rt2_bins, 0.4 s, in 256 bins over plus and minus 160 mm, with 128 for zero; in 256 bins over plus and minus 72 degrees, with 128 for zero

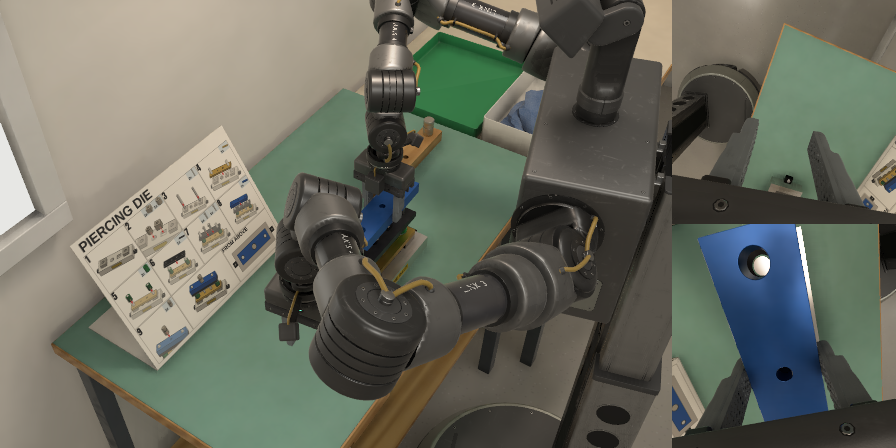R 397 -72 1032, 0 0 -100, -96 26 -1, 56. L 389 371 1156, 0 0 -100, 99 -13 0, 45. Base. Camera 105 1038 2119, 24 -67 -70, -95 -32 -2

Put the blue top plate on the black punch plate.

0 128 128 121 128 128 127 151 128 128 128 128 128 128 150 128 128 128
